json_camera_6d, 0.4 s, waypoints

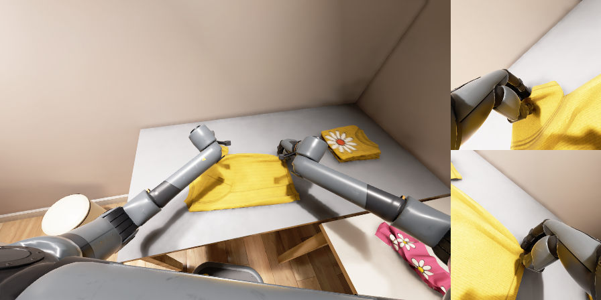R 254 35 756, 0 62 79, -5 -79 61, 10, tips 17 37 121, 25 62 123, 6 65 124, -14 63 121. L -66 -6 790, 1 61 79, 6 79 -61, 11, tips 18 -36 121, 25 -63 123, 6 -65 123, -14 -64 121. Base. Camera 1407, 0 -63 -78
{"right": {"position": [0.254, 0.035, 0.756], "rotation": [-0.999, 0.042, -0.031, -0.053, -0.787, 0.614], "gripper": 0.010, "thumb": [0.017, 0.037, 0.121], "index": [0.025, 0.062, 0.123], "middle": [0.006, 0.065, 0.124], "ring": [-0.014, 0.063, 0.121]}, "left": {"position": [-0.066, -0.006, 0.790], "rotation": [0.998, -0.058, 0.029, 0.064, 0.787, -0.614], "gripper": 0.011, "thumb": [0.018, -0.036, 0.121], "index": [0.025, -0.063, 0.123], "middle": [0.006, -0.065, 0.123], "ring": [-0.014, -0.064, 0.121]}, "base": [0.000, 0.000, 0.000]}

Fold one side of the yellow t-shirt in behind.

{"right": {"position": [0.254, 0.040, 0.753], "rotation": [-0.999, 0.044, -0.032, -0.055, -0.785, 0.617], "gripper": 0.001, "thumb": [0.017, 0.042, 0.120], "index": [0.025, 0.057, 0.122], "middle": [0.006, 0.061, 0.123], "ring": [-0.014, 0.059, 0.121]}, "left": {"position": [-0.066, -0.001, 0.788], "rotation": [0.998, -0.057, 0.031, 0.063, 0.785, -0.616], "gripper": 0.004, "thumb": [0.018, -0.040, 0.120], "index": [0.025, -0.059, 0.123], "middle": [0.006, -0.062, 0.123], "ring": [-0.014, -0.061, 0.121]}, "base": [0.000, 0.000, 0.000]}
